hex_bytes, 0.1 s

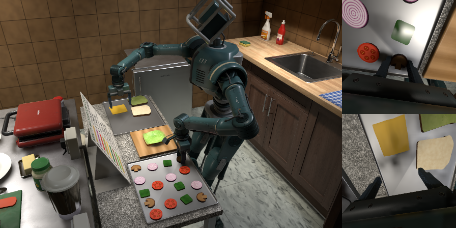R -293 823 1455, 0 100 0, 92 0 38, 100. L 48 899 1065, 0 100 0, -29 0 96, 44. Base. Camera 915, 0 52 85, 100 0 0

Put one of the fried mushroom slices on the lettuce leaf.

8008008008008008001658068047BA8008008009C0800800800
